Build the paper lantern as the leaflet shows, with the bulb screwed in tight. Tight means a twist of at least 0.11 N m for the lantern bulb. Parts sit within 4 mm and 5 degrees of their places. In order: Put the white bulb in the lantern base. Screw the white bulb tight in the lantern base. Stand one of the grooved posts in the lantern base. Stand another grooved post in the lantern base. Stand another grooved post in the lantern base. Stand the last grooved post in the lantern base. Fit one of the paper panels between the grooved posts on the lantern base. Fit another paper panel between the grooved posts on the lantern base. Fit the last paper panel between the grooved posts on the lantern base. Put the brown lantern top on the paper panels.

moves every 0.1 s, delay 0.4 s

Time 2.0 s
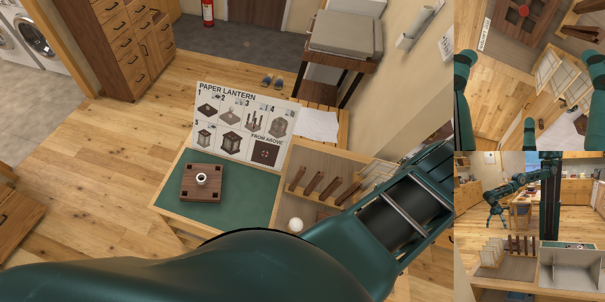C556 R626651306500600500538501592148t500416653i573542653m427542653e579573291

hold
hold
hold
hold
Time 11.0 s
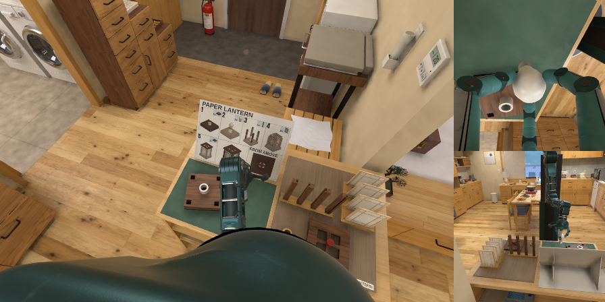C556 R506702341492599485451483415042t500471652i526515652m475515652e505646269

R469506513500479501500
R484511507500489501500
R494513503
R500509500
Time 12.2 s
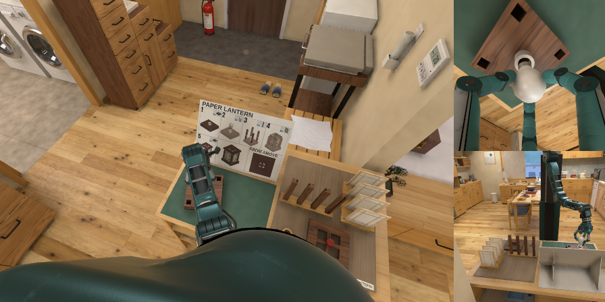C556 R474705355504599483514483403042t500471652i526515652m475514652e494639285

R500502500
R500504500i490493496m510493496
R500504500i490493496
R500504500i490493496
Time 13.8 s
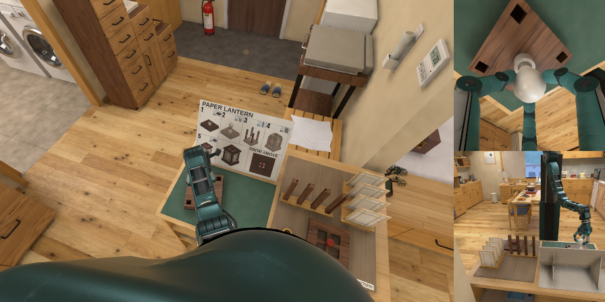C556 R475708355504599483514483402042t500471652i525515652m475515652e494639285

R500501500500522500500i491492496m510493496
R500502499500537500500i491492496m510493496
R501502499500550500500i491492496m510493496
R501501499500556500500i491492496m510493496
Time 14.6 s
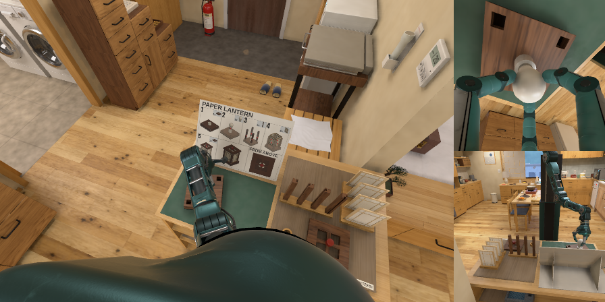C556 R475710355494599484465483408042t500470652i525515652m475514652e492638287

R500501499499558499500i491492497m510493496
R499501499499558500500i491492497m510493496
R499501499499558500500i491492496m510493496
R499501499499558500500i491492496m510493496
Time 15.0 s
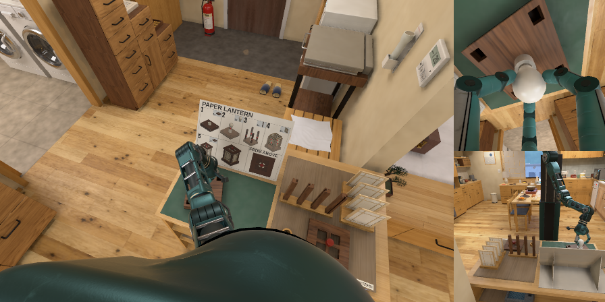C556 R475710355483598494408482465042t500471652i525515652m475514652e490634292

R499501499499558500500i491492496m510493496
R499501500499558501500i491492497m510493496
R499501500500558501500i491492497m510493496
R498501500500558501500i491492497m510493496
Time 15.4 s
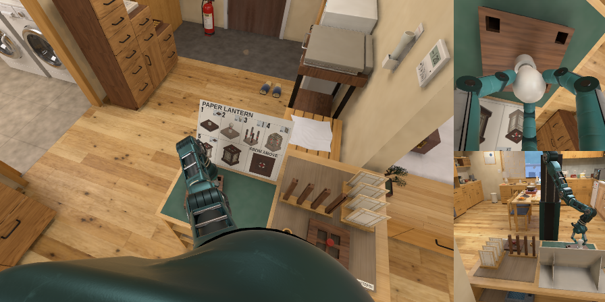C556 R475710355485598508413483546042t500471652i525515652m475514652e488629300

R498501500500559501500i491492496m510493496
R499502501500558501500i491492496m510493496
R499502501500558501500i491492496m510493496
R499501501500558501500i491492497m510493496
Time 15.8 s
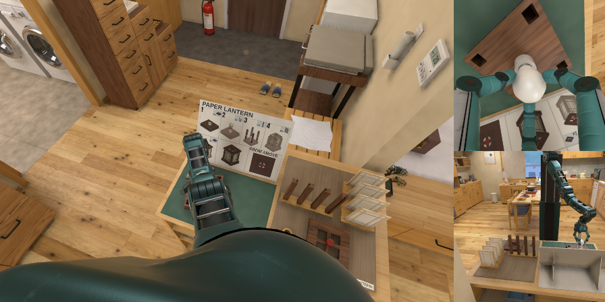C556 R475710355496598517476483596042t500471652i525515652m475514652e490626303

R500501501500559501500i491492497m510493496
R500502501501558501500i491492496m510493496
R500502501501558501500i491491496m510493496
R501501501501558501500i491491496m510493496
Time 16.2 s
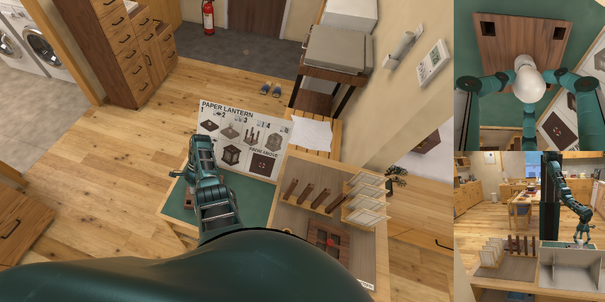C556 R475710355511598514556482581042t500471652i525515652m475515652e493629300

R501501501501558501500i491491496m510493496
R501502501501558500500i491491496m510493496
R501501501501555500500i491491496m510493496
R501501500501544500500i491491496m510493496
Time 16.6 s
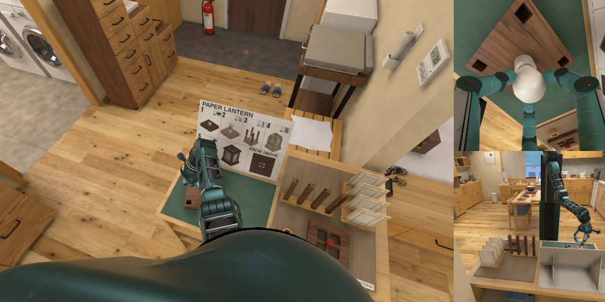C556 R475711355518598502598482512042t500471652i525515652m475515652e496634294

R501501500501531500500i491491496m510493496
R500501500501517500500i491491496m510493496
R500501500i491491496m510493496
Ri491491496m510493496
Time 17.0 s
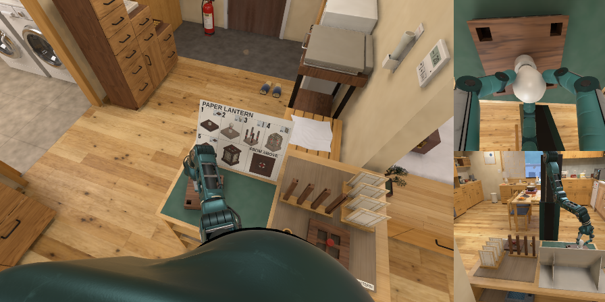C556 R475711355513598488574483435042t500471652i525515652m475515652e496638288

Ri491491496m510493496
Ri491491496m510493496
Ri491491496m510493496
Ri491491496m510493496
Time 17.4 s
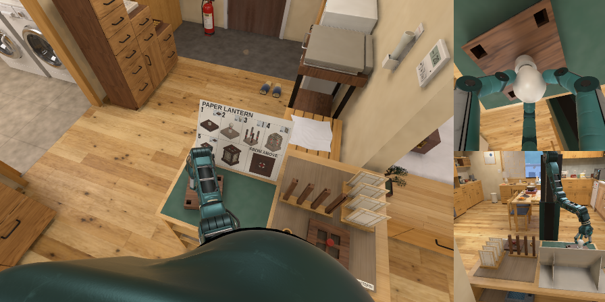C556 R475711355509599486552484416042t500471652i526515652m475515652e495639286

Ri491491496m510493496
Rt500506498i493493497m507494497
Rt500502499i498498499m503498499
Rt500499500i501500500m499500500
Rt500499500
Rt500498500i501501500m498501500
Rt500498500i502501500m498501500
Rt500494500i505503500m494503500
Ri505503500
hold
Rt500498500m498501500
R500500500500499500500
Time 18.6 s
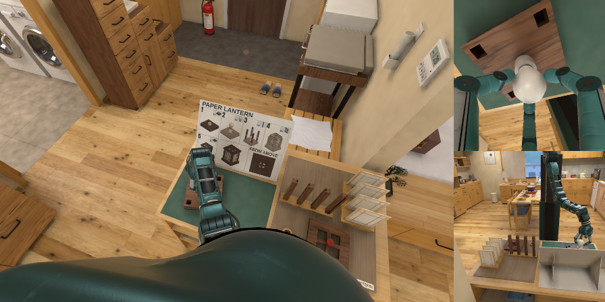C556 R475711355509599486552483416047t500468652i528516652m473516652e496639286

R500500500500490500500
R499499500499478500500
R499499499499463499500
R499499499500451500500
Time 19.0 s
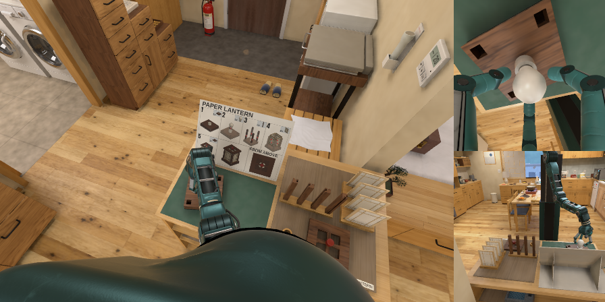C556 R475711355509599486553484417059t500462652i533519652m467519652e496639286

R499499499500445500500
R500499499500442500500
R500499500500442500500
R500499499499442500500
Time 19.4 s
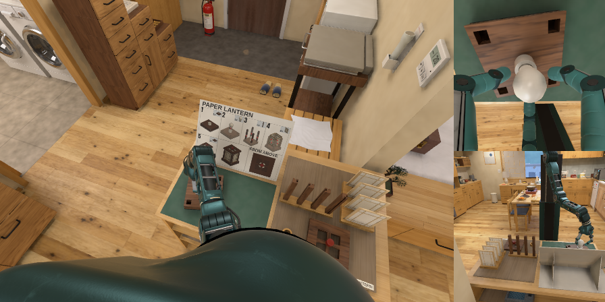C556 R475711355515598490581482444059t500462652i533519652m467519652e496638287

R501499499499443500500
R501500499499443500500
R501500499499442500500
R501500499500442500500
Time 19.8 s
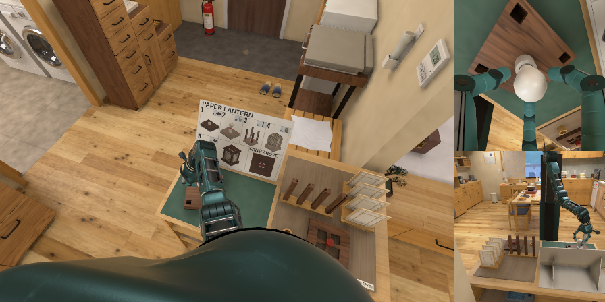C556 R474710355517598505596482522059t500462652i533519652m467519652e496635293

R502500499500443500500
R502499500500443500500
R501499500499443500500
R501500501499443499500
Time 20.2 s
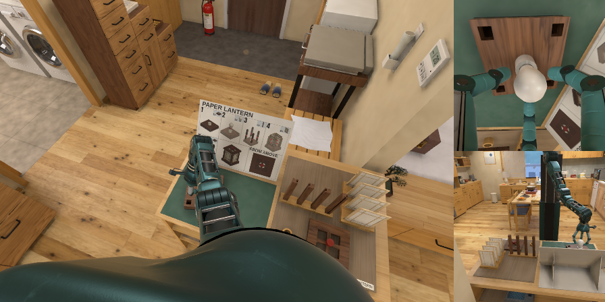C556 R475710354508598516547482587059t500462652i533519652m467519652e493630299

R501500501500443499500
R501500501500442500500
R500500501500442500500
R500500501500443500500
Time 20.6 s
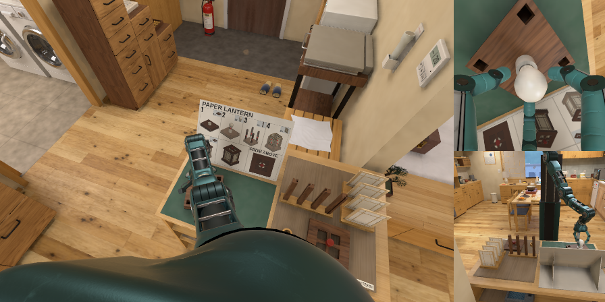C556 R475710354494598516467483593059t500462652i533519652m467519652e491627302

R500500501500443500500
R500500501501442500500
R500500501501442500500
R499501501501443500500
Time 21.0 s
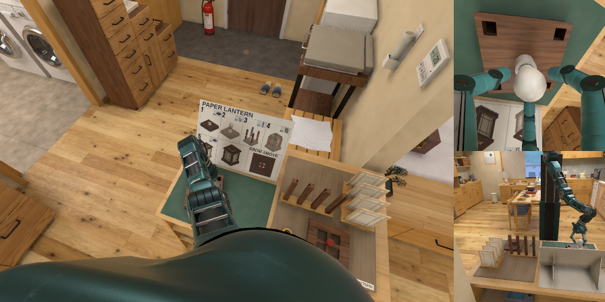C556 R476710355483598506409482536059t500462652i533519652m467519652e489629299

R499500501501443500500
R499500500500443500500
R499500501500443500500
R499500501501446500500
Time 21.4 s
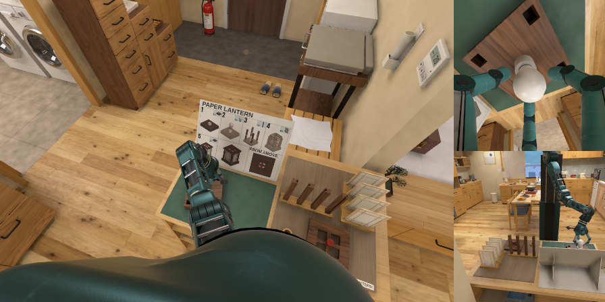C556 R476710355484598492412482456059t500462652i533519652m467519652e490634292

R500500501501457500500
R500500500501470500500
R500500500500484500500
R500500500500494500500
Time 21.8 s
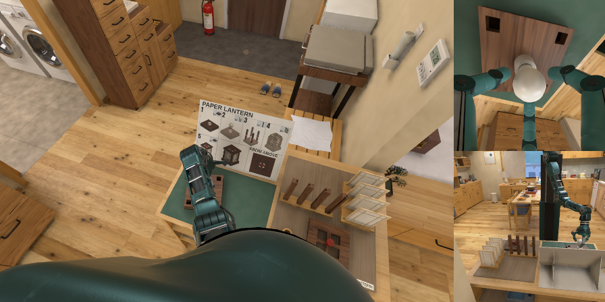C556 R475710355494598483464482408059t500462652i533519652m467519652e492637288

hold
hold
hold
Rt500504500i496498500m505497500
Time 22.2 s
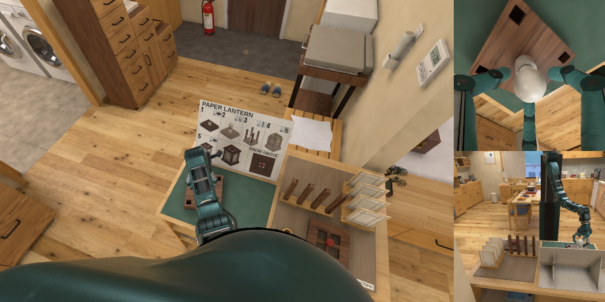C556 R475710356502598483511483402059t500462652i533519652m467519652e494638286

R500501499t500510500i491495500m510494500
Rt500511500i490494500m510494500
Rt500511501i490494501m511494500
Rt500500501i499499500m502499499
R501500500500502500500t500502498i495497497m507496497
R501501500500511500500t500506496i490494494m511494494
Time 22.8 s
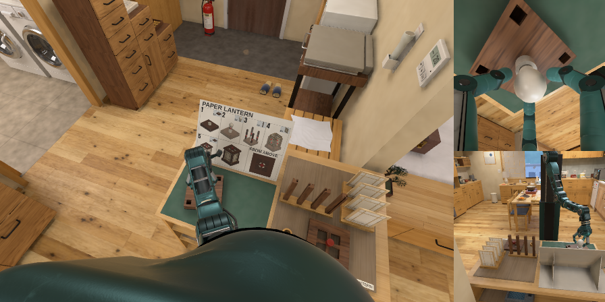C556 R475710356502599483511483402050t500466652i529517652m471516653e494638286

R501500500500522500500t500508496i489494495m513493494
R502500500500537500500m512493495
R502500499500549500500
R502500499500555500500
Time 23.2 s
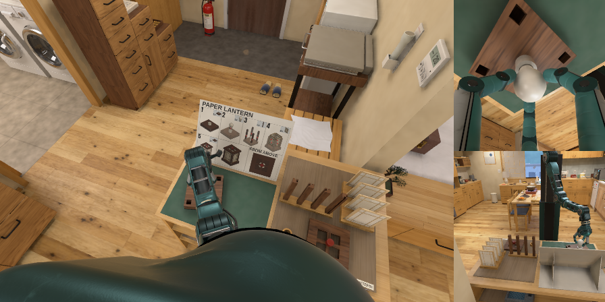C556 R475710356502599483510483402044t500470653i526515653m474515653e494638286

R502500498500557500500
R502500498500557500500
R501500498500557499500
R501499498499557499500
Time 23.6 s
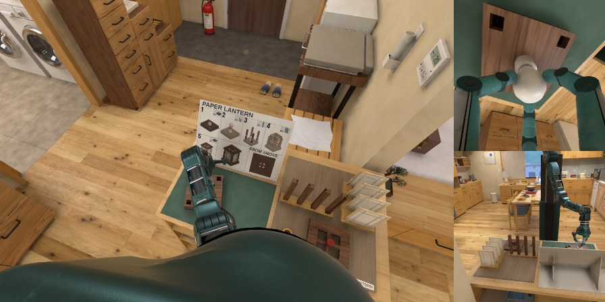C556 R475711355493598484462482409042t500471652i526515652m475515652e493638287

R501499498499557500500
R500500498500557500500
R500500498500557500500
R500500498499557500500
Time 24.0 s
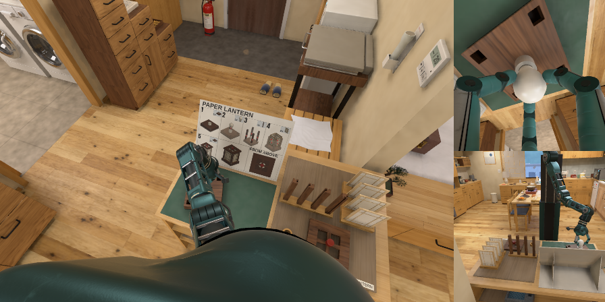C556 R476711355483598495407483467042t500471652i526515652m474515652e490634292

R499500498499557500500
R499500498500557500500
R499499499500557500500
R498499499500557501500
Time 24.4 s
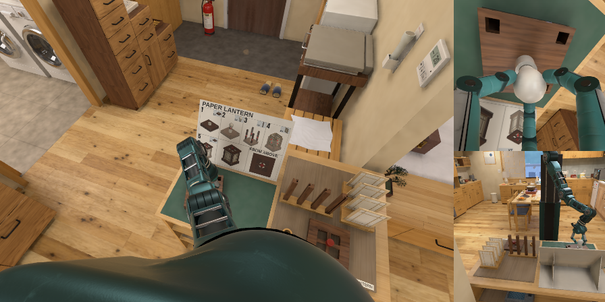C556 R476711355485598509413482547042t500471652i526515652m474515652e489629298

R498500500500557501500
R498500500500557501500
R498500500500558501500
R499500501500557501500
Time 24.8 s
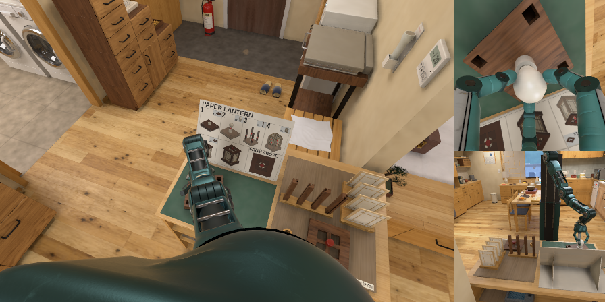C556 R475711354496598517477482596042t500471651i526515652m474515652e490627302

R499500501500557500500
R499500501500557500500
R500500502500557501500
R500500502501557501500
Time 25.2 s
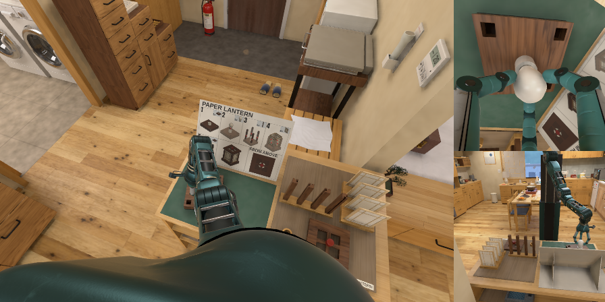C556 R475711355510598515556482581042t500471651i526515652m474515652e493630299

R501500501501557500500
R501500501501556500500
R501500501500554500500
R501500501500544500500
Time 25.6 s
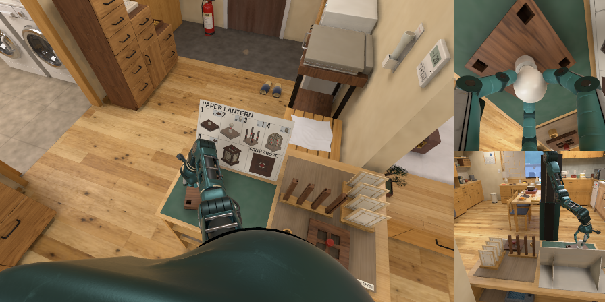C556 R475711355517598504596482524042t500471651i526515652m475515652e495634294

R501500501501531500500
R500500500501516499500
hold
R500500500
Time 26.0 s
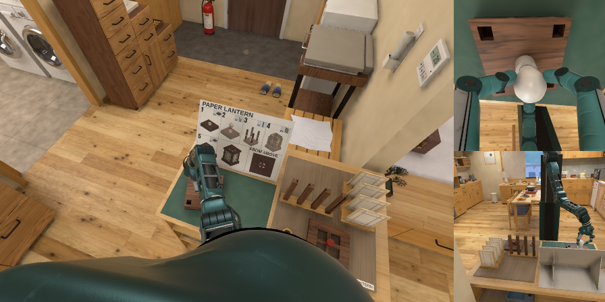C556 R475711355513598488576483438042t500471651i526515652m475515652e496637288

R500500500500500500500
hold
hold
Rt500503499i494497498m506497498
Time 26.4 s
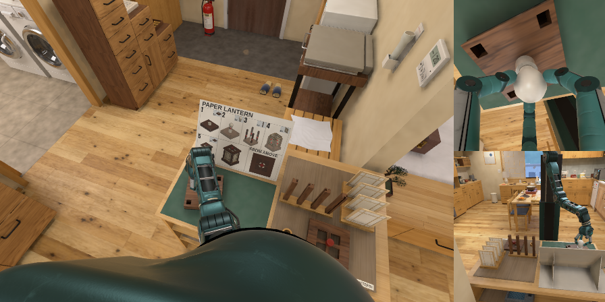C556 R475711356510598486555483418042t500471651i526515652m475515652e495638287

Rt500501500i500500501m501500500
Rt500499500i501500500m499500500
Rt500498500i501501500m499501500
Rt500498500i501501500m498501500
Rt500497500i502501500m498501500
Rt500494500i505503500m494503500
hold
Rt500496501
hold
R500500500500495500500
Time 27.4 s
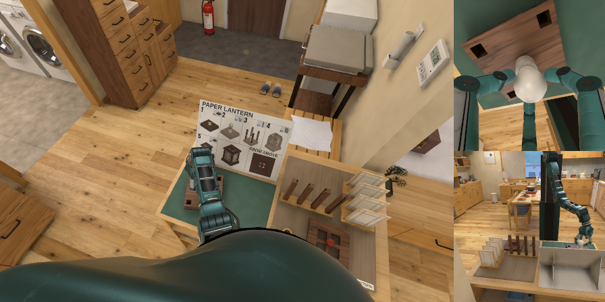C556 R475711355510598486555483418049t500467652i529517652m472516653e495638287

R500500499500485500500t500499500
R500499499500471500500
R500499499500458500500
R499500499500449500500
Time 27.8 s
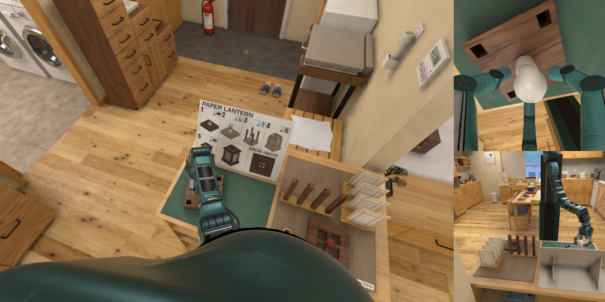C556 R475711355510598486556483419059t500462653i533519653m467519653e495638287

R499501498500445500500
R500500499500444500500
R500499499499443500500
R500499499499444500500
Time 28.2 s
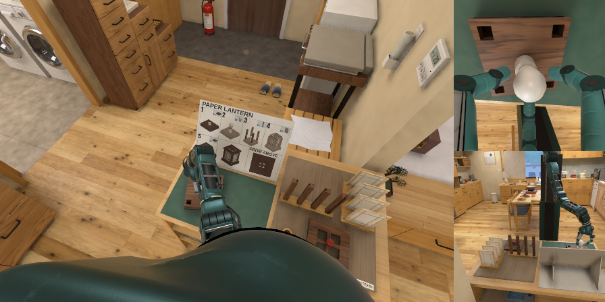C556 R475711355516598492587482454060t500462653i533519652m467519653e496637288

R501500499500444500500
R502500499500443500500
R501499499499443500500
R501499499499444500500
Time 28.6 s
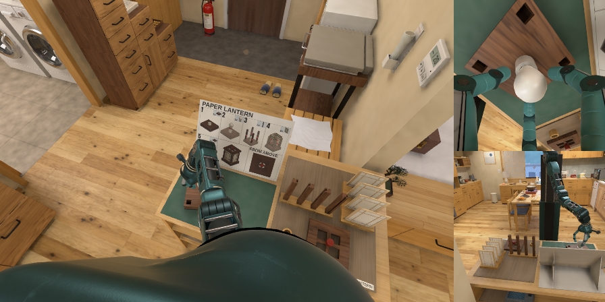C556 R474711355517598506593482532060t500462653i533519653m467519653e495634294

R501500499499444500500
R502500500500444500500
R502499501500444500500
R501500500500444500500
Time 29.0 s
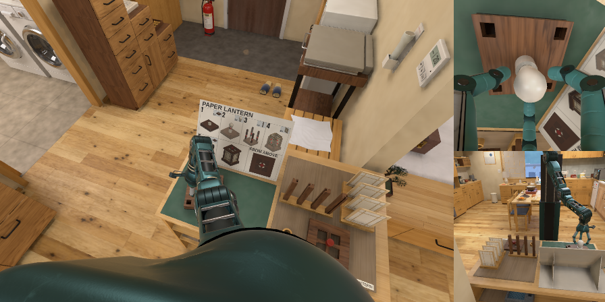C556 R475711354507598516539482590060t500462653i533519653m467519653e493629300

R501500500500444499500
R501500501500444499500
R500500501500444499500
R500500501500444500500
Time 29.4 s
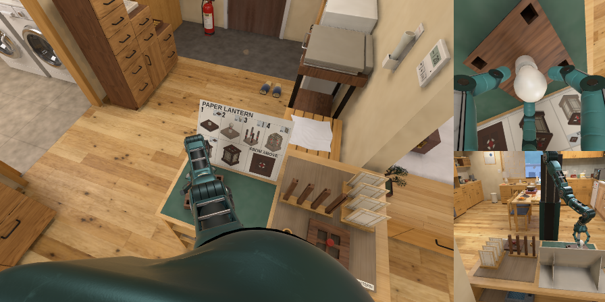C556 R475711354492598516460482590060t500462653i533519653m467519653e490627302

R500500501500443500500
R500500502500443500500
R499500501501444500500
R499500501501444500500
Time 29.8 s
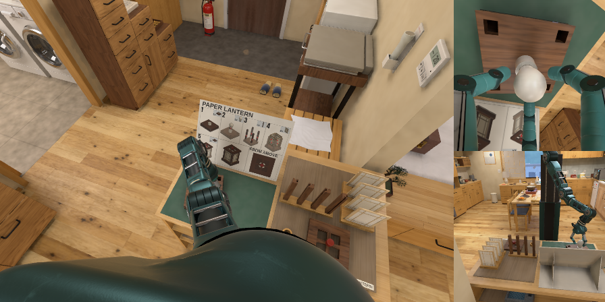C556 R476711355484598506407483532060t500462653i533519652m467519653e489629299

R499500501500444500500
R499500501500445500500
R499500500501445500500
R499500500501452500500
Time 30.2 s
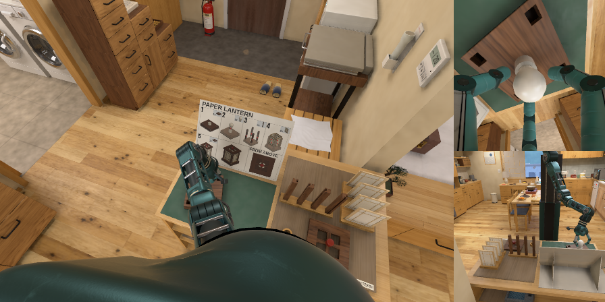C556 R475711355484598491414482453060t500462653i533519652m467519653e490634293

R500500500501464500500
R500500500500478500500
R500500500500491500500
hold
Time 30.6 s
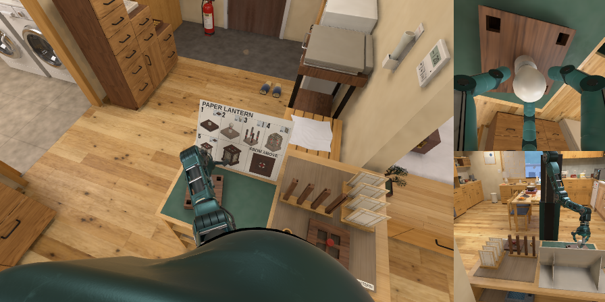C556 R475711355496598483474482405060t500462653i533519652m467519653e492637287

hold
hold
hold
R501501500t500506500i495497500m505497500
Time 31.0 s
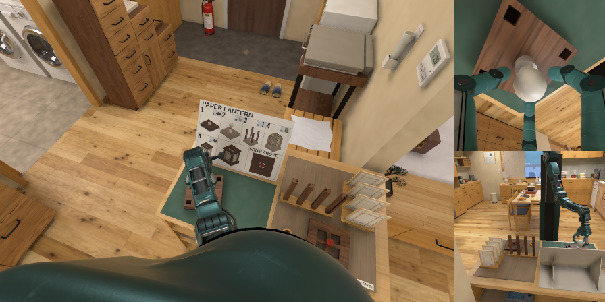C556 R475711356501599483500483401060t500462653i533519652m467519653e494638286

Rt500511500i490494500m510494500
Rt500512500i490494500m511494500
Rt500512500i489494500m511494500
Rt500501499i497498499m504498498
R500500499500501500500t500504497i493496496m508496496
R501501499500510500500t500508496i488493494m512493494
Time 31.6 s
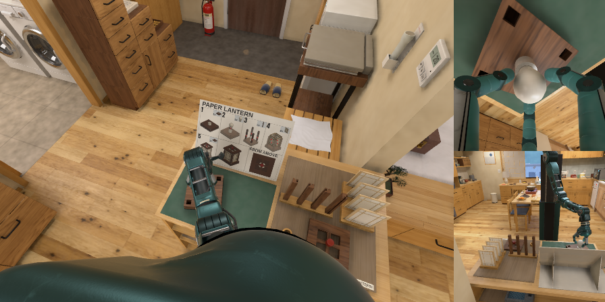C556 R475711356500599483500483401045t500470653i527516653m473516653e494638286

R501500500500523500500
R501499500500539500500t500509497
R501499499500550500500
R502500499500556500500
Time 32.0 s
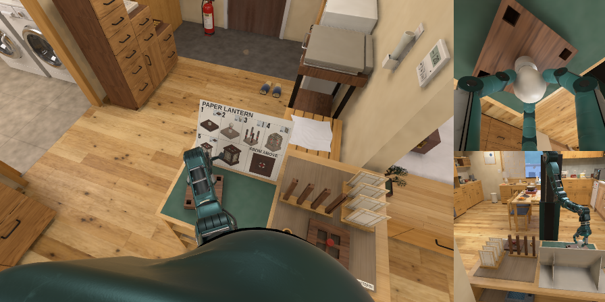C556 R475711355500599483498483402043t500471653i526515653m474515653e494638286

R501500498500559500500
R501499498500559500500
R500499498500558500500
R500500498499558500500
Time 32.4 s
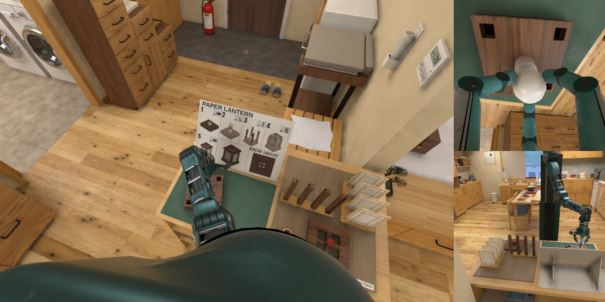C556 R475712355490598486443482420042t500471652i525515652m474515653e492637288

R500499498499559500500
R499499498499559500500
R499500498499558499500
R499499498500558500500
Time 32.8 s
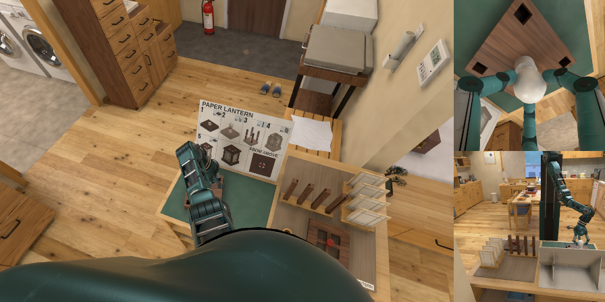C556 R475712355482598499402482491042t500471652i525515652m474515653e490633293

R498499498500558500500
R498500499500558500500
R498500499499558500500
R498499500500559501500
